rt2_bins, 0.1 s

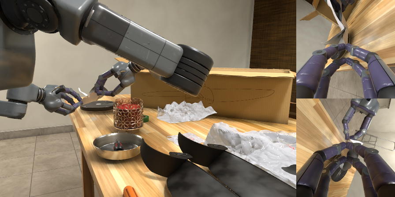R 535 -53 132, -10 81 -58, -7 57 82, 0, tips 22 -6 176, 22 7 177, -22 9 178, -22 -7 177. L 500 62 71, 92 -19 -34, -39 -46 -80, 0, tips 22 6 176, 22 -8 177, -22 -5 177, -22 8 177. Camera -379 -660 296, 91 38 -18, 39 -92 0

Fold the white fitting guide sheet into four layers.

0 128 128 128 128 128 128 255 128 128 128 128 128 128 128 128 128 128 128 128 128 129 128 128 128 128 255 128 128 128 128 128 128 128 128 128 128 128 128
